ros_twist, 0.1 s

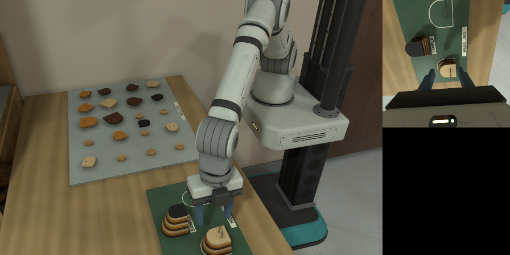R 455 520 95, -1 1 -100, -100 -5 1, 56. Base. Camera 630 1005 709, -20 -79 -58, -97 25 0

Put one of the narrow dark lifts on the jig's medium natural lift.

twist: {linear: {x: 0.078, y: -0.273, z: 0.012}, angular: {x: -0.07, y: 0.01, z: -0.57}}
gripper: {position: 0.056}
cmd_vel: {linear: {x: 0.000, y: 0.000}, angular: {z: 0.00}}
